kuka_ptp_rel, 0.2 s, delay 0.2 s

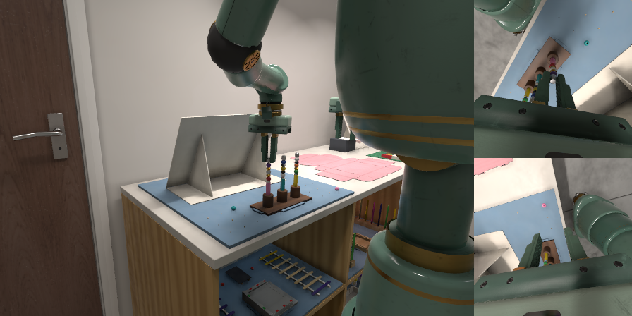R joints 9 17 -7 102 147 138 44, 378 -287 1010, 0 0 -100, -100 -8 0, 40. L joints 44 2 -69 66 72 -102 -151, 417 1 964, 0 0 -100, 86 50 0, 12. Torso joints 564. Base. Camera -174 499 1142, 81 -53 -23, -55 -84 0

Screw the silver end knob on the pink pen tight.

L: GRIP(27.4)
